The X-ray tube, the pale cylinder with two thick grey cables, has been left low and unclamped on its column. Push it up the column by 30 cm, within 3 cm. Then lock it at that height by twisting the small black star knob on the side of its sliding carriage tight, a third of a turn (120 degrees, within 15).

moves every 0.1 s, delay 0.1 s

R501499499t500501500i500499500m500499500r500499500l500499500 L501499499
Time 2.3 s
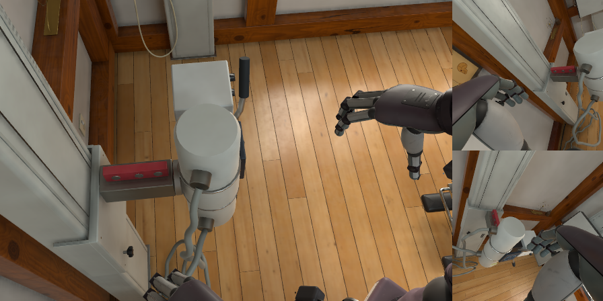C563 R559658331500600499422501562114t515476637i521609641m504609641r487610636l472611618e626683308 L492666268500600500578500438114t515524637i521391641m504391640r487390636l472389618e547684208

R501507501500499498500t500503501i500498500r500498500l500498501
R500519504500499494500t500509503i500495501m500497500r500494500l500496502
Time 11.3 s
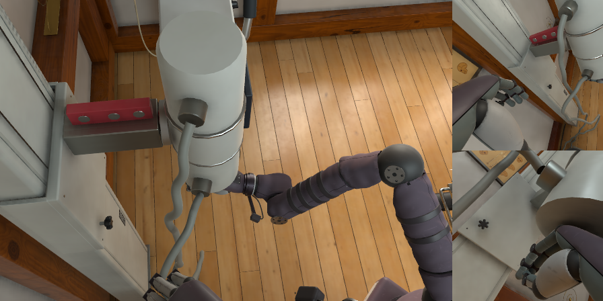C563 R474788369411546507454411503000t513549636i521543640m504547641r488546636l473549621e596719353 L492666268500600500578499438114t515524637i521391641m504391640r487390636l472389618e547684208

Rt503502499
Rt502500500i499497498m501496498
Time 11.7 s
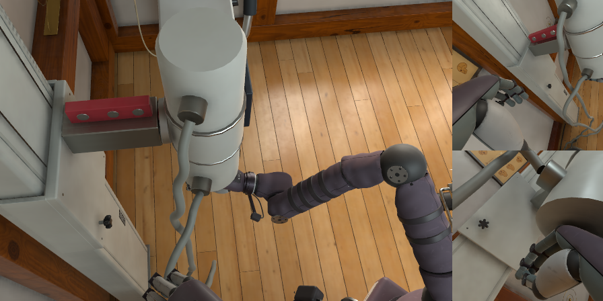C563 R474788369411546507454411503000t514548636i521543640m504547641r488546636l473549621e596719353 L492666268500600500578499438114t515524637i521391641m504391640r487390636l472389618e547684208

Rt503503499m500495498 L502499499
Rt502499500i499497499m500496498
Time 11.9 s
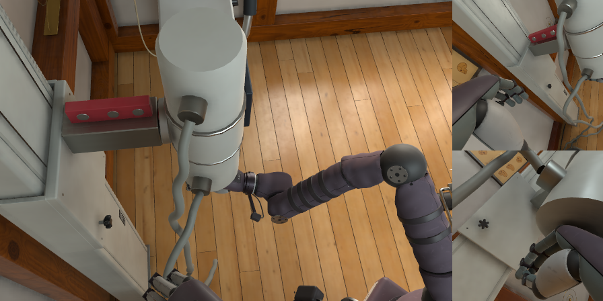C563 R474788369411546507454411503000t514549636i522543640m504547641r488546636l473549621e596719353 L492666268500600500578499438114t515524637i521391641m504391640r487390636l472389618e547684208

Rt502501500i498496498
Rt502498501i499498499
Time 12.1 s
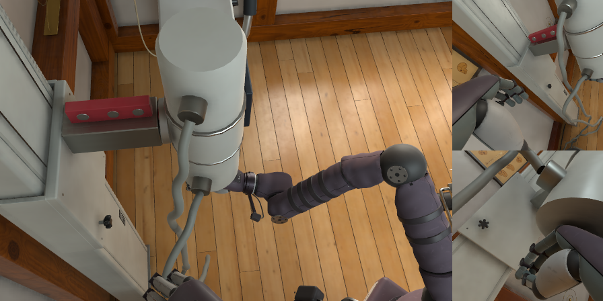C563 R474788369411546507454411503000t513548636i522543640m503546641r488546636l473549621e596719353 L492666268500600500578499438114t515524637i521391641m504391640r487390636l472389618e547684208

Rt502499500i499497498
Rt502498501i499498499
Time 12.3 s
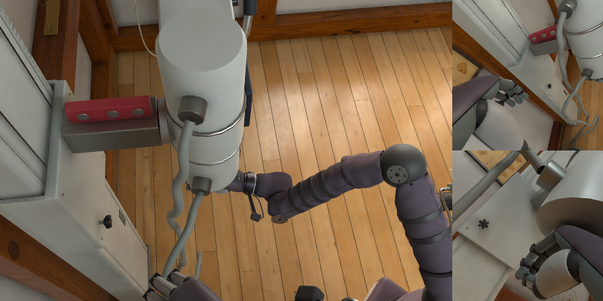C563 R474788369411546507454411503000t513548636i521543640m503547641r488546636l473549621e596719353 L492666268500600500578499438114t515524637i521391641m504391640r487390636l472389618e547684208

Rt503500500i499497499m501496498
Rt503506498i498494497m501495497
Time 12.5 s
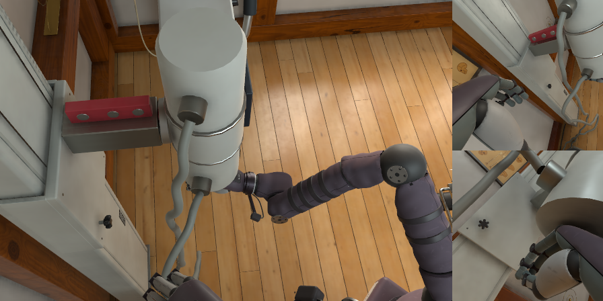C563 R474788369411546507454411503000t513548636i521543640m503546641r488546636l473549621e596719353 L492666268500600500578499438114t515524637i521391641m504391640r487390636l472389618e547684208

Rt503502499i499496498m501496498
Rt503500500i499497498
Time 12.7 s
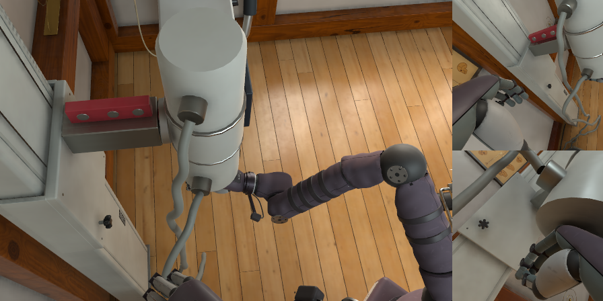C563 R474788369411546507454411503000t513548636i521543640m503547641r488546636l473549621e596719353 L492666268500600500578499438114t515524637i521391641m504391640r487390636l472389618e547684208

Rt503501500
Rt503504499i498495498m501495498
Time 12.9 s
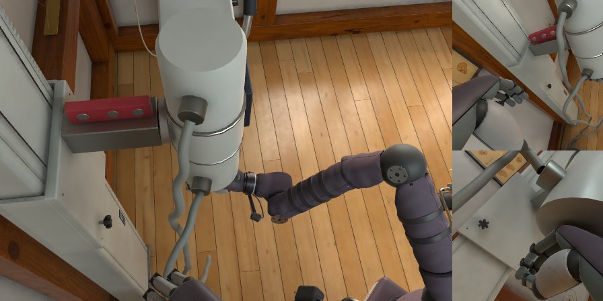C563 R474788369411546507454411503000t513548636i521543640m503547641r488546636l473549621e596719353 L492666268500600500578499438114t515524637i521391641m504391640r487390636l472389618e547684208

Rt503505498i498494497m501495497
Rt502499500i499497499m501496498
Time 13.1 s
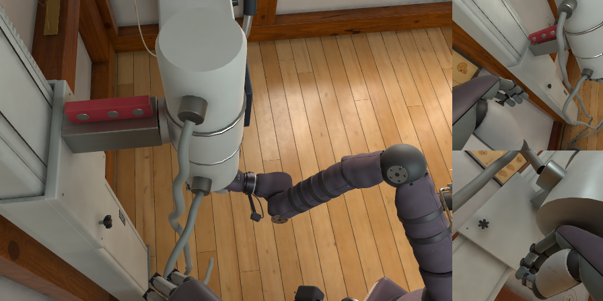C563 R474788369411546507454411503000t513549636i521543640m503547641r488546636l473549621e596719353 L492666268500600500578499438114t515524637i521391641m504391640r487390636l472389618e547684208

Rt502497501i499498499m501497498
Rt503502500i499496498m501495498
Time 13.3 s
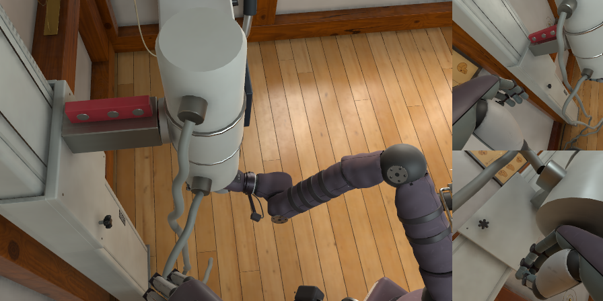C563 R474788369411546507454411503000t513548636i521543640m503547641r488546636l473549621e596719353 L492666268500600500578499438114t515524637i521391641m504391640r487390636l472389618e547684208

Rt503505498i499494497m501494497
Rt503503499i499495498m501495498
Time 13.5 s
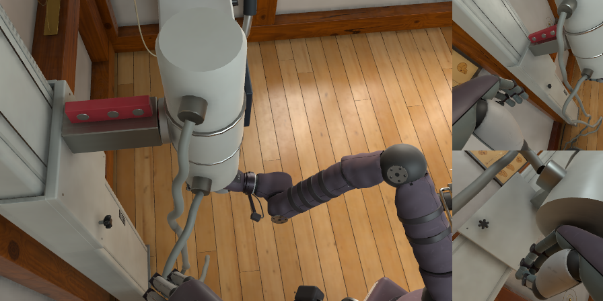C563 R474788369411546507454411503000t513548636i521543640m503547641r488546636l473549621e596719353 L492666268500600500578499438114t515524637i521391641m504391640r487390636l472389618e547684208

Rt502495501i499500499m501497498
Rt502496501i499499499
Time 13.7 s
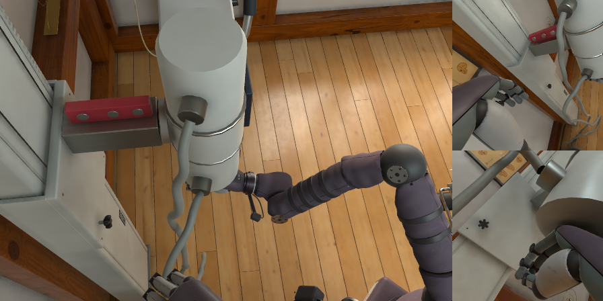C563 R474788369411546507454411503000t514548636i522543640m503547641r488546636l473549621e596719353 L492666268500600500578499438114t515524637i521391641m504391640r487390636l472389618e547684208

Rt502501499i498497498m501496497
Rt504516492i497489494m501491495
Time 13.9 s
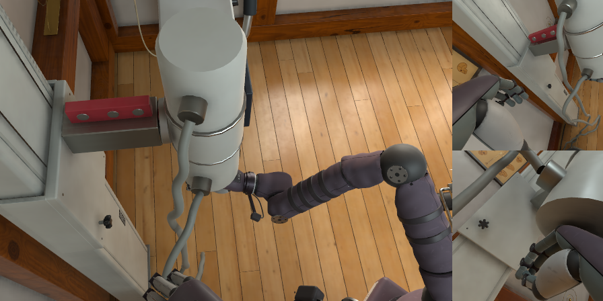C563 R474788369411546507454411503000t514548636i522543639m504547641r488546636l473549621e596719353 L492666268500600500578499438114t515524637i521391641m504391640r487390636l472389618e547684208

Rt504518491i497487493
Rt505521490i498486493m501490495
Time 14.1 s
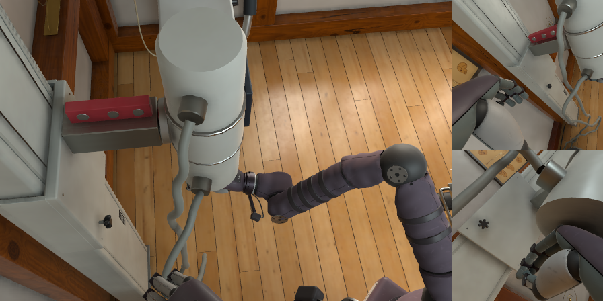C563 R474788369411546507454411503000t513549635i520543639m503547641r488546636l473549621e596719353 L492666268500600500578499438114t515524637i521391641m504391640r487390636l472389618e547684208

Rt506520490
Rt504511495i498491495m501492496
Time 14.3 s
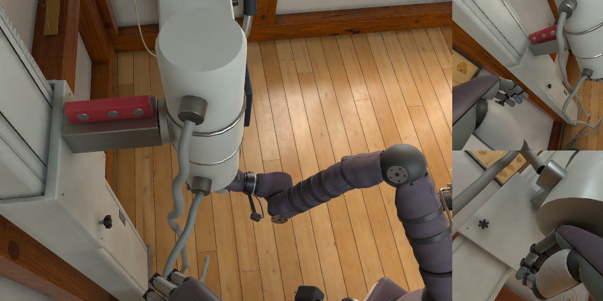C563 R474788369411546507454411503000t514551635i523541638m503547641r488546636l473549621e596719353 L492666268500600500578499438114t515524637i521391641m504391640r487390636l472389618e547684208

Rt500482507i499508504m500502501
Rt499478509
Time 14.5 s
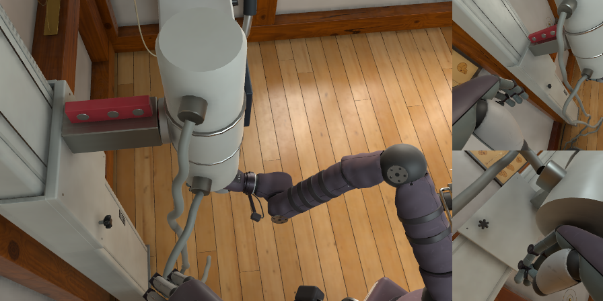C563 R474788369411546507455411503000t515559631i521536636m504541638r488546636l473549621e596719353 L492666268500600500578499438114t515524637i521391641m504391640r487390636l472389618e547684208

Rt501486507i500505503m500503502
Rt501482507i500506502m500504502
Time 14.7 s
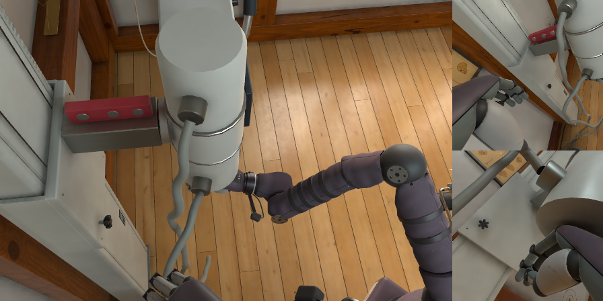C563 R474788369411546507455411503000t514557632i521539638m504541638r488546636l473549621e596719353 L492666268500600500578499438114t515524637i521391641m504391640r487390636l472389618e547684208

Rt501481507m500505502
hold
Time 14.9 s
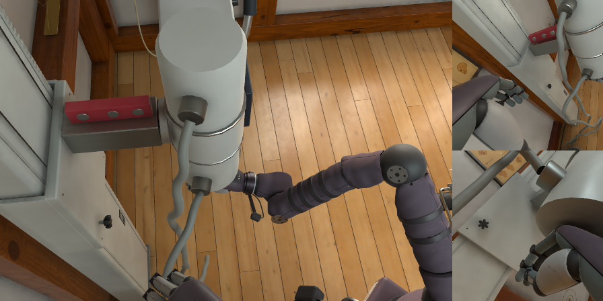C563 R474788369411545507455411503000t514557633i520539638m504541639r488546636l473549621e596719353 L492666268500600500578499438114t515524637i521391641m504391640r487390636l472389618e547684208

hold
Rt501485506i500504502m500503502
Rt501486506
Rt501485506
Rt501481507i501506503m500504502
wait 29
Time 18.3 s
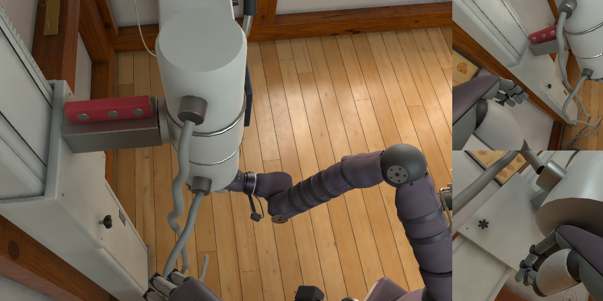C563 R474787369411546507455411503000t514557633i521539638m504541639r488546636l473549621e596719353 L492666268500600500578499438114t515524637i521391641m504391640r487390636l472389618e547684208

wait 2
R501495500500500498500
R499500499505499500500
R497507498511498503500
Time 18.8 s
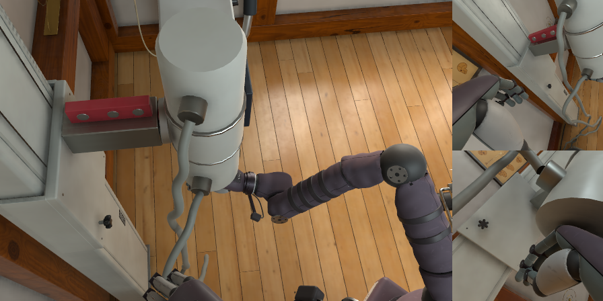C563 R474787369411545507455411503000t514557633i521539638m504541639r488546636l473549621e596719353 L492666268500600500578499438114t515524637i521391641m504391640r487390636l472389618e547684208

R494514496517497504500
R492518495519497506500
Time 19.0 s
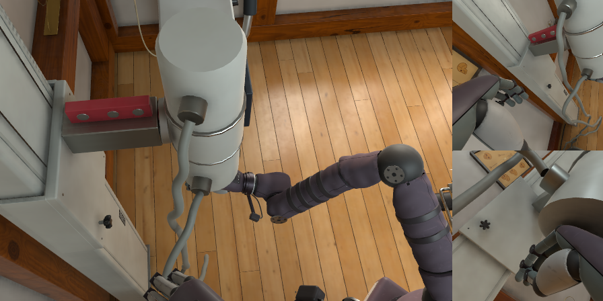C563 R474788369410542509458410495000t514557633i521539638m504541639r488546636l473549621e595720353 L493666268500600500578500438114t515524637i521391641m504391640r487390636l472389618e547684208

R490515494520497507500
R489512493521497508500
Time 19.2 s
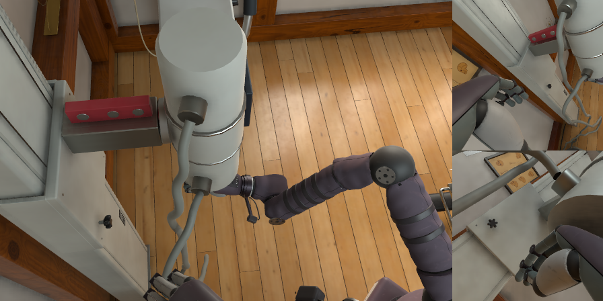C563 R472791368408537512461409483000t514557633i521539638m504541639r488546636l473549621e592724354 L492666268500600500578500438114t515524637i521391641m504391640r487390636l472389618e547684208

R488507492521498508500
R486504491521497509500
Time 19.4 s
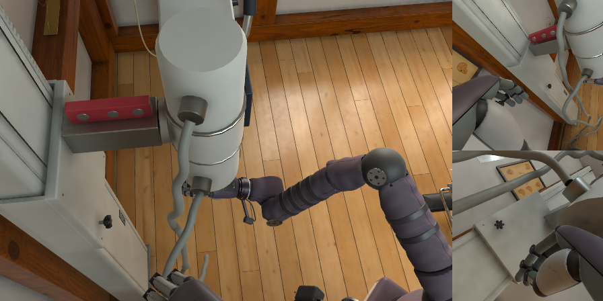C563 R470793367406531515466411471000t514557633i521539638m504541639r488546636l473549621e589728355 L492666268500600500578500438114t515524637i521391641m504391640r487390636l472389618e547684208

R485501490521497509500
R485499489521497509500
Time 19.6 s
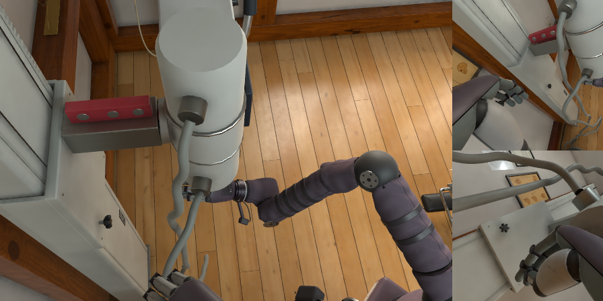C563 R467794366404524517471413459000t514557633i521539638m504541639r488546636l473549621e586731355 L492666268500600500578500438114t515524637i521391641m504391640r487390636l472389618e547684208

R485495487521497509500
R484493487520497509500
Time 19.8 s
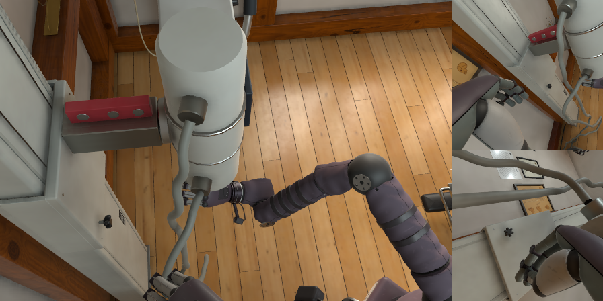C563 R464793364403516518477418447000t514557633i521539638m504541639r488546636l473549621e583734355 L492666268500600500578500438114t515524637i521391641m504391640r487390636l472389618e547684208

R484492487520498509500t501480507i501508503m500506502r500501500l500502500
R483490486521497509500t501479507i501510503m500507502r500503500l500503500
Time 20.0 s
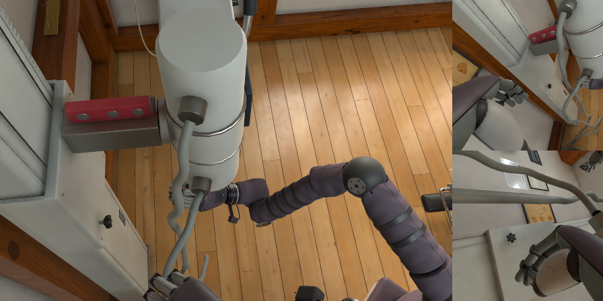C563 R461791362402508518482424437000t514557633i521539638m504541639r488546636l473549621e580736354 L492666268500600500578500438114t515524637i521391641m504391640r487390636l472389618e547684208

R483489485521497508500t501471507i500514502m500509501r500509499l500506499
R483488484521497508500t501477507i501511503m500509502r500504500l500503500
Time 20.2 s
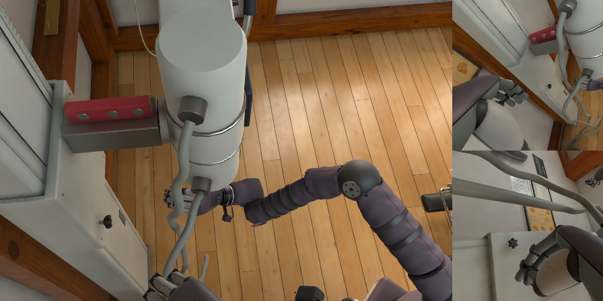C563 R458790359401501517487432428000t514557632i521539638m504542638r488548636l473551621e577738352 L492666268500600500578500438114t515524637i521391641m504391640r487390636l472389618e547684208

R483487484521497509500t501465508i502521504m499520503r500510500l500509500
R484487485521497509500t501474509i501514505m500511504r500502500l500503500
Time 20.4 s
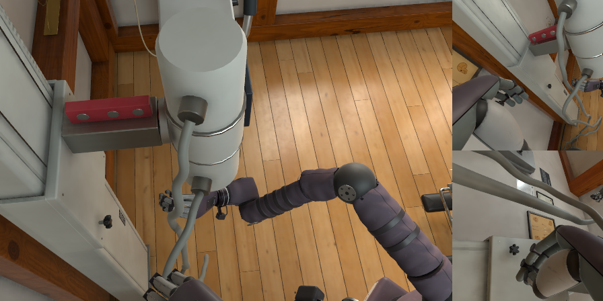C563 R454787356401492514493444417000t514557631i520540636m504545637r488554636l473555621e574740350 L492666268500600500578500438114t515524637i521391641m504391640r487390636l472389618e547684208

R484487485521497509500t501466509i501526505m500515503r500511500l500514500
R484487485521498509500t501472509i502516506m500506502r500501500l500501500
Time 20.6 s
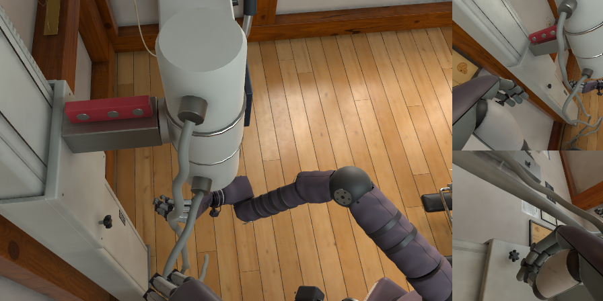C563 R451785354402487512496452412000t514556631i520540635m503550639r488557636l473558621e572741349 L492666268500600500578500438114t515524637i521391641m504391640r487390636l472389618e547684208

R483487484521498509500t501465509i502521505m500518502r500511500l500512500
R483487484520497508500t501470510i501517507m500507503r500497500l500497500
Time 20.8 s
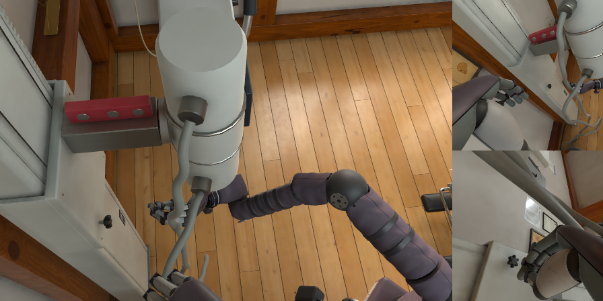C563 R448782351402480508500464407000t514556630i520541634m503551638r487560636l473563621e570741347 L492666268500600500578500438114t515524637i521391641m504391640r487390636l472389618e547684208

R483486484521497508500t501460509i502525506m500516502r500509500l500509500
R484488485521497508500t504481504i500513504m501499500r500497500l500496500
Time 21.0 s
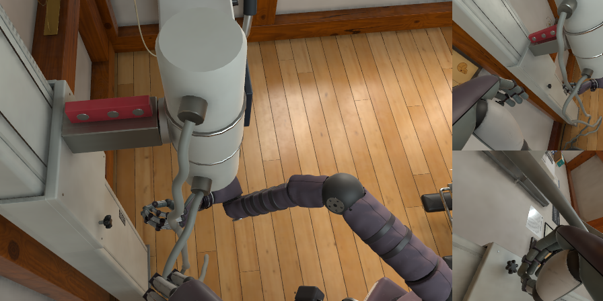C563 R445780348403474503503476403010t513533639i521554639m503561641r487562636l473565621e568742345 L492666268500600500578500438114t515524637i521391641m504391640r487390636l472389618e547684208

R485488485521497509500t501484500i499514501m501510500r500510500l500510500
R486488487520497509500t500479500i499521501m501517500r501513500l500518500
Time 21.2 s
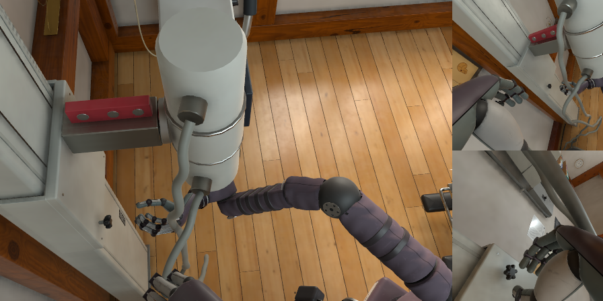C563 R442778345405469498506489401027t515521640i522562640m504564640r487565636l473567621e566743344 L492666268500600500578500438114t515524637i521391641m504391640r487390636l472389618e547684208

R487490487520497508500t500480500i500520500m500517500
R488491489519498508500m500512500r500513500l500511499
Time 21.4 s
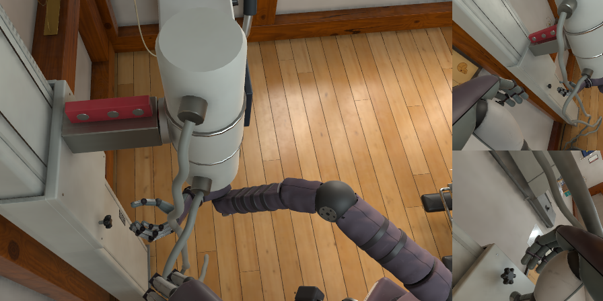C563 R439776342407464492508502400055t515507640i521577641m504576641r488575636l473580621e564745342 L492666268500600500578500438114t515524637i521391641m504391640r487390636l472389618e547684208

R489493491517498507500
R491494492513498506500m500502500
